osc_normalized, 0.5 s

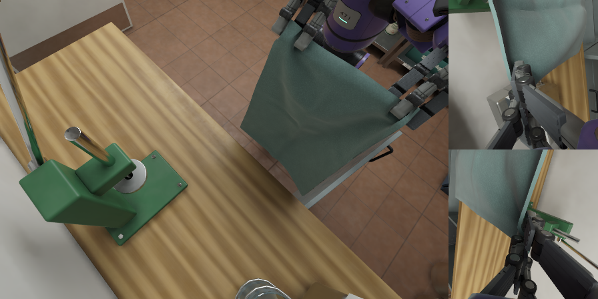R 506 31 1301, 73 5 -68, 68 4 73, 0. L 493 260 1302, 73 -5 -68, -68 4 -73, 0. Camera 855 180 1605, -29 -21 -93, -71 70 7

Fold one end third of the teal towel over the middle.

[0.107, 0.001, -0.445, 0.000, 0.075, -0.003, 0.99, 0.107, 0.000, -0.443, 0.003, 0.064, 0.003, 1.00]
